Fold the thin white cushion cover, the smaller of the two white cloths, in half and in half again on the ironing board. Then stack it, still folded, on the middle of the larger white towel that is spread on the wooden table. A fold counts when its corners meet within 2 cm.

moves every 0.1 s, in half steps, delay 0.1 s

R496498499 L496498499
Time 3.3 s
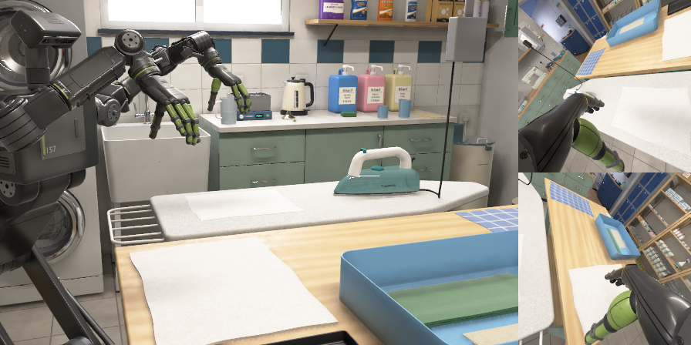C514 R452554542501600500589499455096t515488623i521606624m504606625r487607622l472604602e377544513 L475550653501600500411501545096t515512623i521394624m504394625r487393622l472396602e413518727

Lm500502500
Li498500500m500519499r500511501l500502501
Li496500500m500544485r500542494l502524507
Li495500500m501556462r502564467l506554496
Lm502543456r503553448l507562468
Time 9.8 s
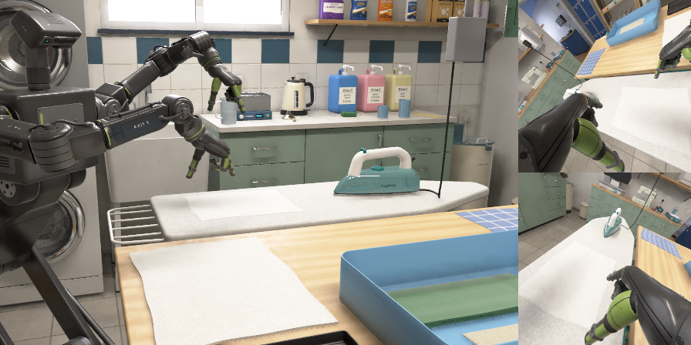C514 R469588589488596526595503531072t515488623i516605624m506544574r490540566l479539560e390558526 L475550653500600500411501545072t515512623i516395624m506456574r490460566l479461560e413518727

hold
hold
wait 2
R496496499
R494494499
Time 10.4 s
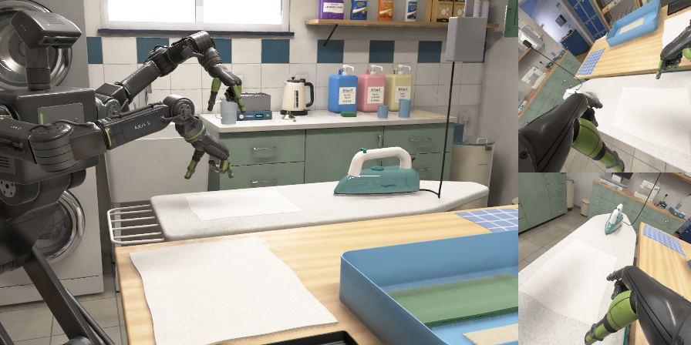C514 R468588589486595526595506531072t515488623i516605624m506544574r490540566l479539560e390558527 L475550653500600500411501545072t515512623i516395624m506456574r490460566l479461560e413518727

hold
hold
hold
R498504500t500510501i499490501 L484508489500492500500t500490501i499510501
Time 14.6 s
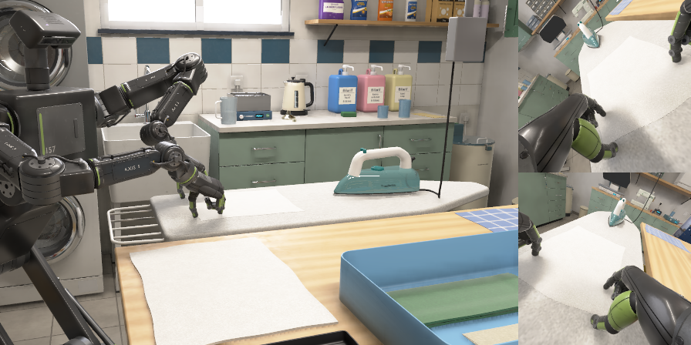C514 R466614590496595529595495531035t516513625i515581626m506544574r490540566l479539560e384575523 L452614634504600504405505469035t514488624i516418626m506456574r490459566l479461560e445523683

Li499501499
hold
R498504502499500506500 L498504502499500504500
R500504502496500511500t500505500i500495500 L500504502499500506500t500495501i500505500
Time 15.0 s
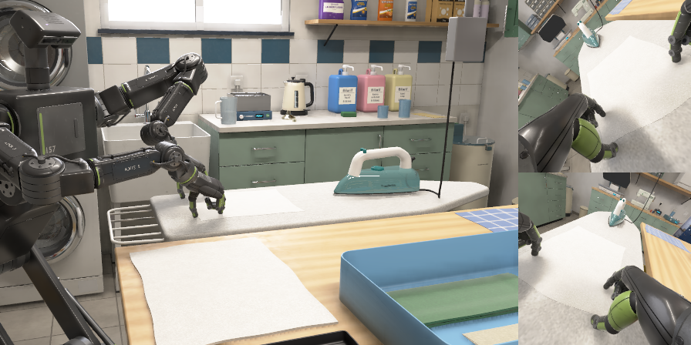C514 R466614590495595529595496531036t515512624i515582626m506544574r490540566l479539560e384575523 L452614635503600504405504469035t515488624i515419625m506456574r490459566l479461560e445523684

R502504502496500509500 L502502502499500504500
R504502503 L504502503t500495500i500505500
R502502502t500504500i500495500 L506502503i500505500
R502502502t500504500i500494500 L506502503i500505500
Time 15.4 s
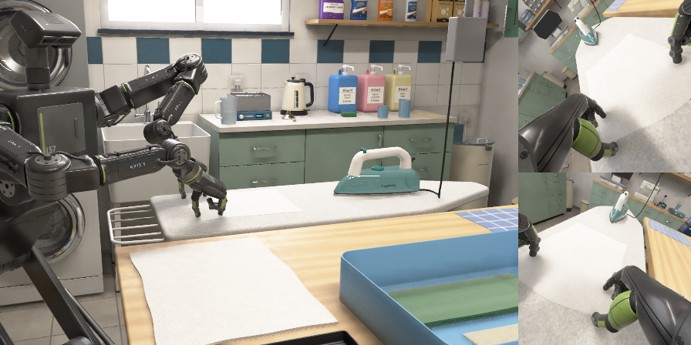C514 R467614590490596528595501531029t515517625i515578626m506544574r490540566l479539560e386574525 L452614635500600503405501469031t515486625i515423625m506456574r490459566l479461560e444523686

R504502503i500494500 L504502503t500495500i500505500
R504502503t500504500i500494500 L504502503i500505500
R504502503t499504500i500493500 L506502503t500495500
R504502503t499504500i500493500 L506502503i500505500
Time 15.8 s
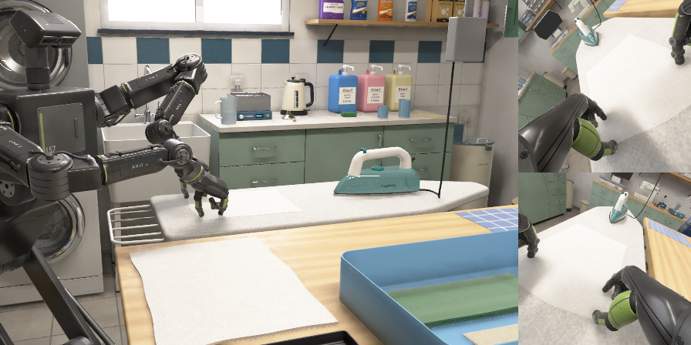C514 R468614591490596528595501531023t515521625i515573626m506544574r490540566l479539560e387574527 L454614635500600503405501469026t515484625i515428625m506457574r490459566l479461560e444524687

R504502503t500504500i500493500 L505502505t500494500i500505500
R504502503t500505500i500493500 L506502503i500504500
R502502502t500505500i500492500 L506502503t500494500i500504500
R502502502t500505500i501492500 L506502503i500504500
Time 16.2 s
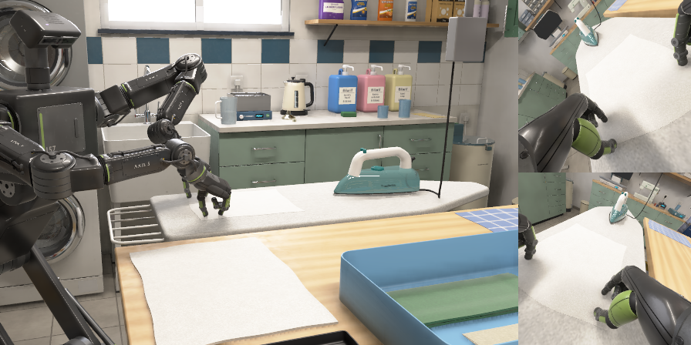C514 R470614591490596528595501531014t515526625i515566626m506544574r490540566l479539560e388574528 L455614636500600503405501469022t514482625i515433625m506457574r490459566l479461560e444524688

R504502503t500505500i501491499 L507502503t501493499i501504500
R504502503t500505500i501490499 L507502503t501492499i501504500
R504502503t500505500i501491499 L507502503i501504500
R502500502t500505500i501493500 L506500503i500503501
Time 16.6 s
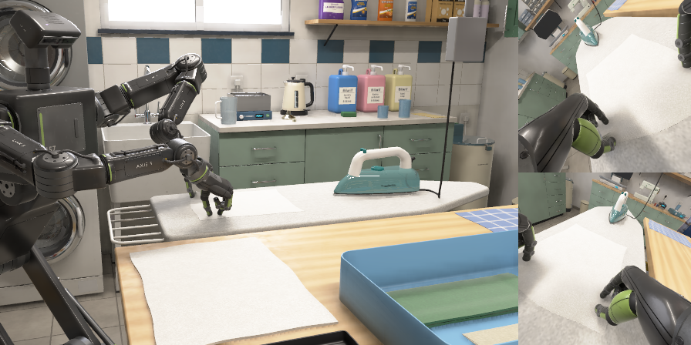C514 R471614592490596528595501531004t515532625i516558626m506544574r490540566l479539560e389574529 L457614636500600503405501469014t515477624i516439625m506457574r490459566l479461560e443524689

R502500502t500505500i501493499 L506500503t500495500i500503501
R504500503t500505500i501493499 L506500501t500496500i500503500
R504498503t500506499i501494498 L506498501t500496500i500504500
R504498501t500507500 L506498503t499495500i500504500
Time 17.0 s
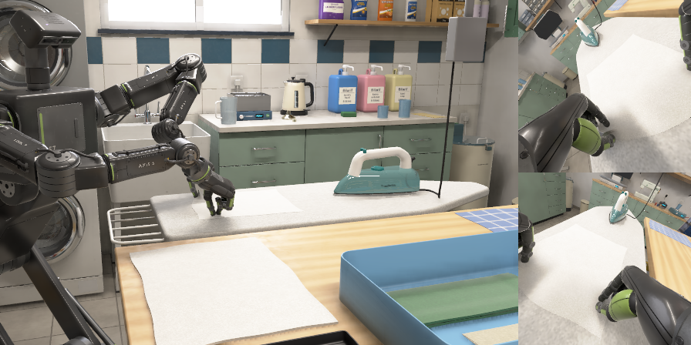C514 R472614592490596527595501531000t515536625i517550625m506544574r490540566l479539560e390573531 L458614637500600503405501469008t515473624i516444625m506457574r490459566l479461560e443524690

Lt500494500
Rt499508499 Lt500494500i501504500
R498498500t499509498 Lt500494500
Lt500494500i501504499
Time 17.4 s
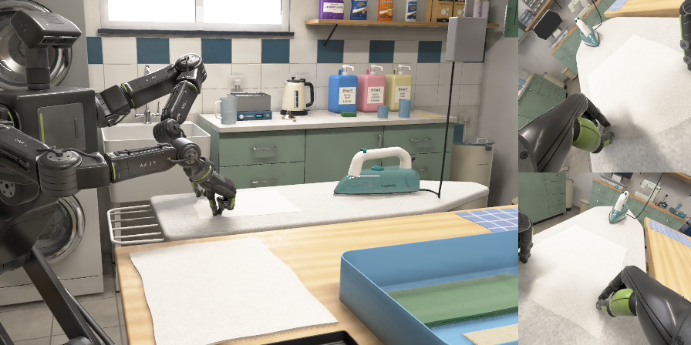C514 R473614592489596527595501531000t515540626i517551625m506544574r490540566l479539560e390573531 L459614637500600503405501469001t515468625i517449626m506457574r490459566l479461560e443524691

Rt500507498i500497499 Lt499494500i500504499
Rt501514495i502489496m500500498r500500498l500500498 Lt499493500
Rt502521491i503481492m500500497r500500497l501500497 Lt499492499
Rt502522490i504479490m500500497r500500497 Lt500492498i501505499r500500499
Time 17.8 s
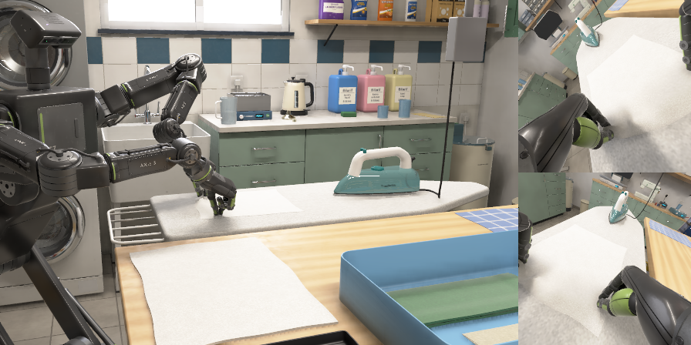C514 R473614592490596527595501531000t515542625i517552626m506544573r490540565l478539559e390573531 L459614637500600503405501469000t515465626i517449625m506456574r490459566l479461560e443524691

Rm500500497r500500497l501501497 L498500500t501484495i502513495m500500498r500500497l500500498
Rm500500497r500500497 Lt502478491i504521491m500500497l501500497
Ri503480491m500500497r500500497l501500498 Lt502476491i504523490m500500497r500500497
Rm500500497l500500498 Lm500500497r500500497l501499497
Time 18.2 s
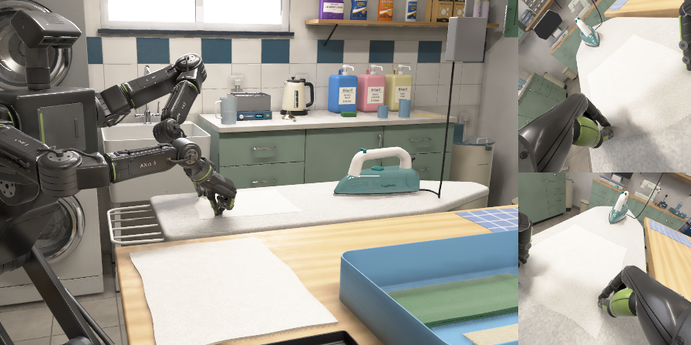C514 R473614593490596527595501531000t514543624i517551625m506544569r490540561l479540555e390573531 L459614637500600503405501469000t515464625i517450625m506456572r490460564l479461558e443524691

R496490499500504498500t503512495i502488495m500500499l500500499 Lm500500497r500500497
R496482499503508496500t502490500i500509500m500500503r500500502l500500502 Lt502475490m500500497r500500497l500500498
R494484499503508496500t502477501i498528501m500500506r500500504l500500503e496492489 Lm500500497r500500497l500500498
R492494500500504498500t501473501i498525501m500500506e496492491 Lm500500497l500500498
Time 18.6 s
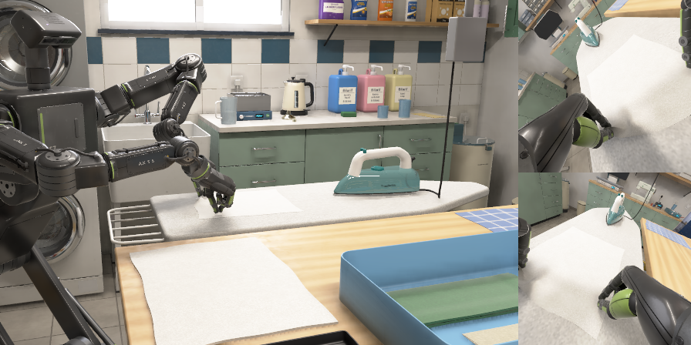C514 R473612593492595529596500528000t515540624i517554625m506544569r490540561l479540555e390573530 L459614637500600503405501469000t515464625i517450625m506456568r490460561l479460555e443524691

R489498502t500476500i499522500m500499503l500500502 Lm500500497r500499497l500499498
R489496502m500500502r500500502l500500502 Lm500500497l500499498
R488496500i500504499
R488498500t500498500r500500502 Lm500499498r499499498l500499499
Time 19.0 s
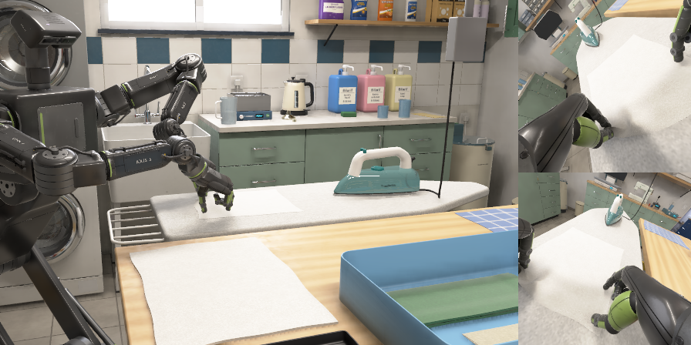C514 R471612593493596529596499527034t515513625i515581626m506543574r490540565l479539558e389572529 L459614637500600503405501469000t515464625i518450625m506456564r490459558l479459552e443524691

R488498500l500500501 Ll500499499
R489498502 Lm500499499
R490498500 Lr500499499
R487498502
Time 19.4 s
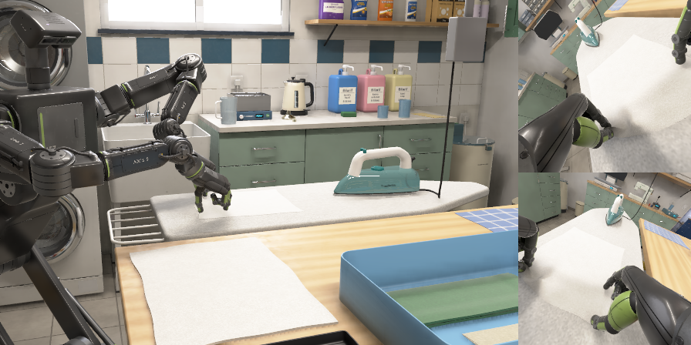C514 R469612593493596529596499527036t515512625i515581625m506544574r490540566l478539559e388572527 L459614637500600503405501469000t515464625i518450625m506455563r490458556l478458551e443524691

R487498502
R490498500 Lr500499500
R490498500
R488498500
